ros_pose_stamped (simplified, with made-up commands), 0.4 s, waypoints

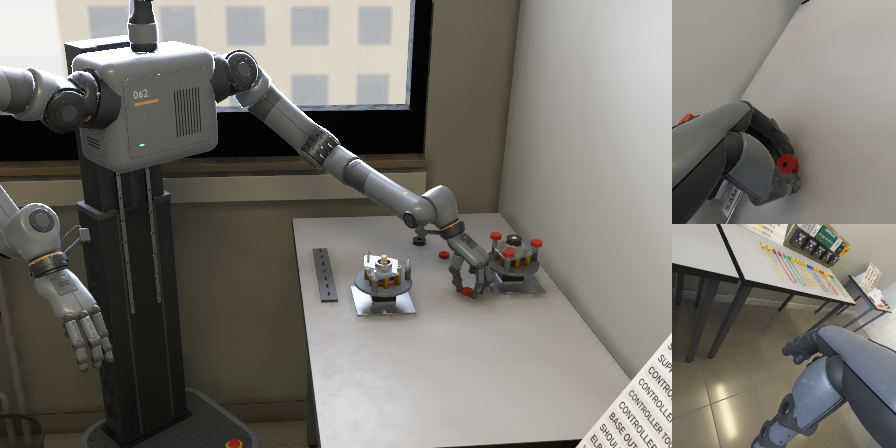R 443 -405 158, 0 0 -100, 100 0 0, 96, tips 17 -13 122, 29 106 123, 6 107 125, -18 107 121. L 642 470 17, 0 0 -100, -98 -20 0, 21, tips 17 -27 123, 25 -64 125, 6 -64 125, -13 -40 63. Base. Camera 1541 -894 883, -64 65 -40, 71 71 1
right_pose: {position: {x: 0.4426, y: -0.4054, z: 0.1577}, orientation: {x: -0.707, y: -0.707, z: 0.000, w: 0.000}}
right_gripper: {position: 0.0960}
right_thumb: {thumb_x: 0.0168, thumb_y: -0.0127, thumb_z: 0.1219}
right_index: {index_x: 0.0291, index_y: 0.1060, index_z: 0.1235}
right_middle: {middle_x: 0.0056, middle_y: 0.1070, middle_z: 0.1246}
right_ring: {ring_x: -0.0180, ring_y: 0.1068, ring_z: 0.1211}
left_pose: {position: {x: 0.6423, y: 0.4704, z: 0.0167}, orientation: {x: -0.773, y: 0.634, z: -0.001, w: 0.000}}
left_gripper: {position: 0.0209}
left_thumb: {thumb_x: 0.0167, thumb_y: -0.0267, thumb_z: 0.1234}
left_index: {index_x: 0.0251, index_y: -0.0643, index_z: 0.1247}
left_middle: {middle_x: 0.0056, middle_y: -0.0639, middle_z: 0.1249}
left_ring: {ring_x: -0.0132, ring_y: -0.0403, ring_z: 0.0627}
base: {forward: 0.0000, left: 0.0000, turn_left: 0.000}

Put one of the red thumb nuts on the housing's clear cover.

right_pose: {position: {x: 0.4429, y: -0.4057, z: 0.1571}, orientation: {x: -0.707, y: -0.707, z: 0.000, w: 0.000}}
right_index: {index_x: 0.0291, index_y: 0.1059, index_z: 0.1235}
left_pose: {position: {x: 0.6423, y: 0.4704, z: 0.0187}, orientation: {x: -0.773, y: 0.635, z: -0.002, w: -0.002}}
left_gripper: {position: 0.0071}
left_thumb: {thumb_x: 0.0176, thumb_y: -0.0329, thumb_z: 0.1220}
left_index: {index_x: 0.0251, index_y: -0.0607, index_z: 0.1239}
left_middle: {middle_x: 0.0056, middle_y: -0.0606, middle_z: 0.1239}
left_ring: {ring_x: -0.0132, ring_y: -0.0403, ring_z: 0.0605}
base: {forward: 0.0000, left: 0.0001, turn_left: 0.000}
